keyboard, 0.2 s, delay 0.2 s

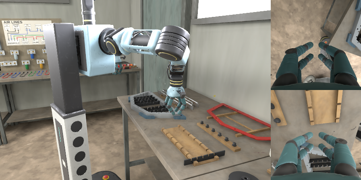R 193 388 900, 0 100 0, -98 0 -21, 14, tips 19 -15 131, 19 15 131, -19 15 131, -19 -15 131. L -153 303 1479, 0 100 0, 62 0 -78, 13, tips 19 14 131, 19 -14 131, -19 -14 131, -19 14 131. Base. Camera 467, -1 29 96, 100 2 0

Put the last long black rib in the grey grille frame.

R> d8 s48 e13 L> x1
